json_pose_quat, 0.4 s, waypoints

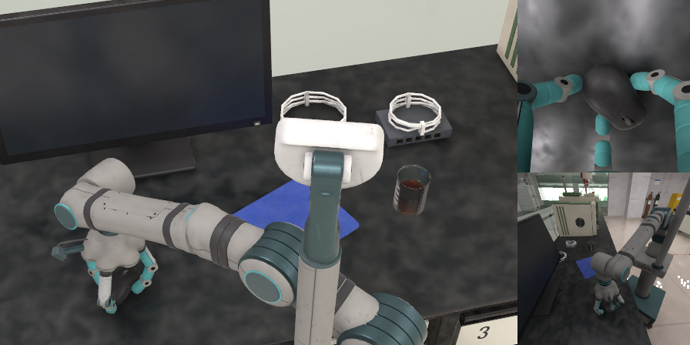R 52 687 880, -12 -3 -99, 91 39 -12, 66, tips 0 -41 178, 41 25 179, -34 18 177. Camera -666 -102 2312, 58 37 -73, 53 -85 0
{"arm": {"position": [0.052, 0.687, 0.880], "rotation": [0.044, -0.552, -0.831, 0.045], "gripper": 0.066, "thumb": [0.000, -0.041, 0.178], "index": [0.041, 0.025, 0.179], "middle": [-0.034, 0.018, 0.177]}}

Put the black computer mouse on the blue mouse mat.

{"arm": {"position": [0.055, 0.687, 0.908], "gripper": 0.051, "thumb": [0.000, -0.031, 0.175], "index": [0.026, 0.010, 0.173], "middle": [-0.025, 0.020, 0.175]}}
